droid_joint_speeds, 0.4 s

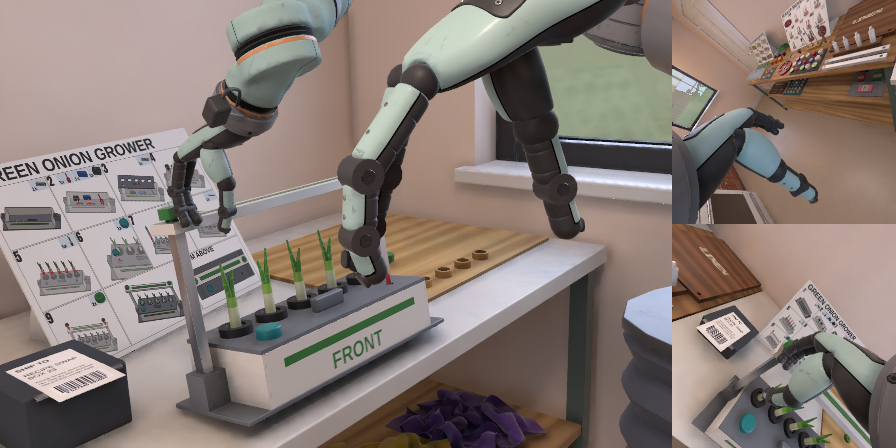R joints 96 83 -105 115 -147 98 -92, 453 -396 232, 1 -1 -100, 47 -88 2, 38, tips 13 14 104, 20 66 105, 6 63 105. L joints 71 48 -43 119 103 -131 119, 457 116 334, 0 0 -100, -100 0 0, 81, tips 13 10 103, 18 -89 104, 3 -90 105. Torso joints 357. Base. Camera 628 387 421, -37 -90 -25, -92 39 -5

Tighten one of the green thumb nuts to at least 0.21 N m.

[0.00, -0.05, 0.00, 0.08, -0.03, 0.07, 0.08, 0.51, 0.000, 0.000, 0.000, 0.001, -0.005, 0.000, 0.001, 0.003, 0.002, 0.00, 0.00, 0.00, 0.00, 0.00, 0.00, 0.00, 0.00, 0.000, 0.000, 0.000, 0.000, 0.000, 0.000, 0.000, 0.000, 0.000, 0.000, 0.000, 0.000, 0.000]
